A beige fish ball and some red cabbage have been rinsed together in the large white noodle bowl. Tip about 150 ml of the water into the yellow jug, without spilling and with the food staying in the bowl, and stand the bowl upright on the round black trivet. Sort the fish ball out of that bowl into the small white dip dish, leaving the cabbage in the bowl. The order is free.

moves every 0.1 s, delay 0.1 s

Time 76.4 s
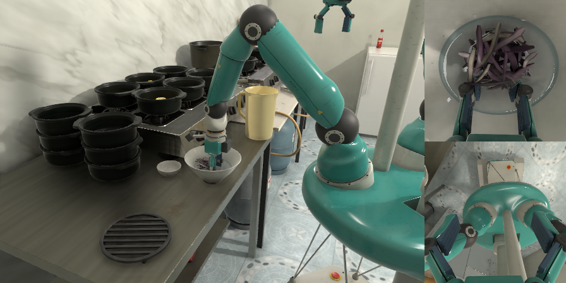C525 R596526511500600500594500534096e659498495 L503635479500600500542500591033e528516450

hold
hold
hold
hold
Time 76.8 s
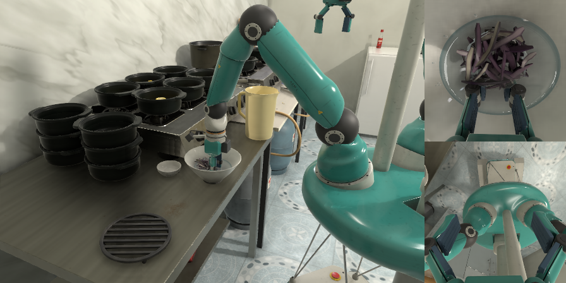C525 R596526511500600500594500534096e659498495 L503635479500600500542500591020e528516450

hold
L500498500
L500496500
L500495499
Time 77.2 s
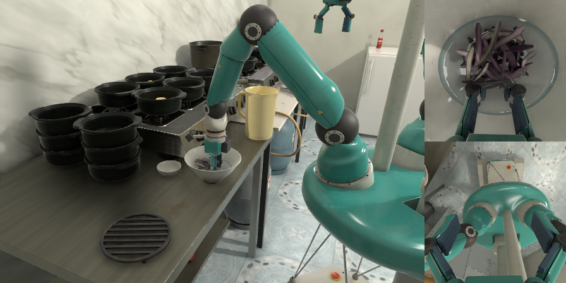C525 R596526511500600500594500534096e659498495 L503635479500600500542500591020e528515450

L500493499
L501491500
L501489501
L501489500
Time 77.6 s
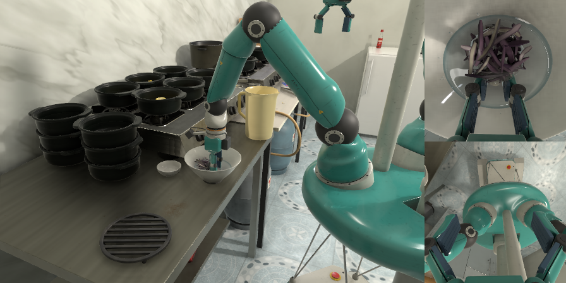C525 R596526511500600500594500534096e659498495 L503632479500600500542500591020e530514449

L500488500
L500486500
L500485500
L500485499
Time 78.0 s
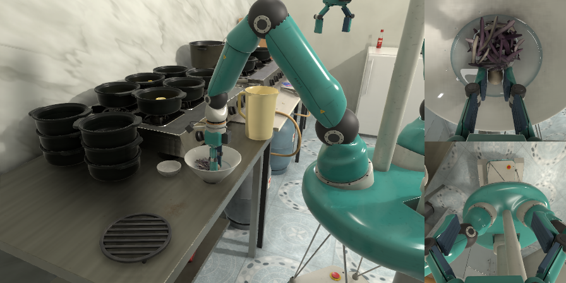C525 R596526511500600500594500534096e659498495 L503627479500600500542500591020e533511448

L500485499
L499484500
L497484500
L496485501
